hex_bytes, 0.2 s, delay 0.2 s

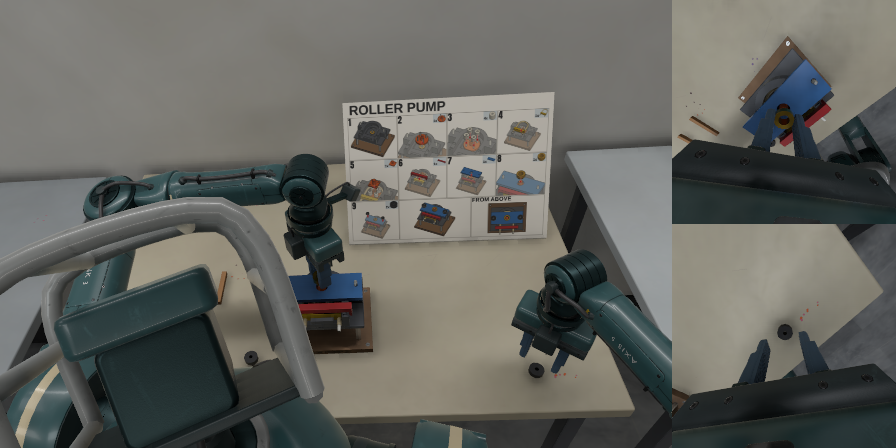R 280 762 439, -1 100 1, 80 1 -59, 42. L -78 670 560, 0 100 0, 50 0 -87, 25. Base. Camera 814, -5 70 71, 100 7 0

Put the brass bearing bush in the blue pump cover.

8008008008008008009F5800800829800800800FEF800800800
